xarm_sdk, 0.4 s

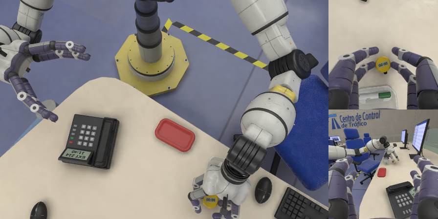R 648 -117 311, 22 97 -7, 97 -23 -5, 202, tips 29 -117 235, 29 116 235, -29 116 235, -29 -116 235. L 956 439 61, 50 -9 -86, -17 -99 0, 42, tips 29 40 232, 29 -27 231, -29 -40 234, -29 39 234. Camera 895 253 1031, -28 -5 -96, -17 99 0
right.set_servo_cartesian([648.1, -116.6, 311.4, -142.1, -84.9, 39.1])
right.set_gripper_position(850)
right.move_thumb(29.5, -116.6, 234.6)
right.move_index(29.5, 116.4, 234.7)
right.move_middle(-29.5, 116.4, 234.7)
right.move_ring(-29.5, -116.4, 234.7)
left.set_servo_cartesian([956.4, 439.0, 61.3, -180.0, -30.6, -9.9])
left.set_gripper_position(175)
left.move_thumb(29.5, 40.0, 232.4)
left.move_index(29.5, -27.1, 231.2)
left.move_middle(-29.5, -40.2, 233.8)
left.move_ring(-29.5, 39.5, 233.6)

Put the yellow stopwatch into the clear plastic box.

right.set_servo_cartesian([648.1, -116.7, 311.3, -142.3, -84.9, 39.2])
left.set_servo_cartesian([934.0, 450.8, 133.9, -179.8, -31.5, -5.4])
left.set_gripper_position(173)
left.move_thumb(29.5, 39.7, 232.3)
left.move_index(29.5, -27.7, 231.5)
left.move_middle(-29.5, -28.7, 231.7)
left.move_ring(-29.5, 27.4, 230.8)
